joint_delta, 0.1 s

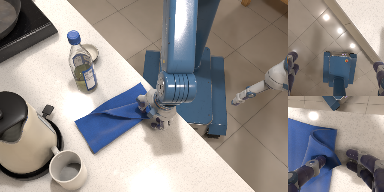R joints 125 -11 73 -6 -62 -43, 600 -191 26, -16 -22 -96, 56 78 -27, 35, tips 0 -26 146, 12 26 147, -12 26 147. L joints 142 -17 68 14 -72 97, 619 87 188, 0 0 -100, 1 -100 0, 126, tips 0 75 145, 12 -74 147, -12 -74 147. Torso joints 727. Camera 967 -190 765, -50 -3 -86, -9 100 2

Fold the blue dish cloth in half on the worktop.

R497499495490491507489t500506500i500495500m500495500 L500500499500500500500
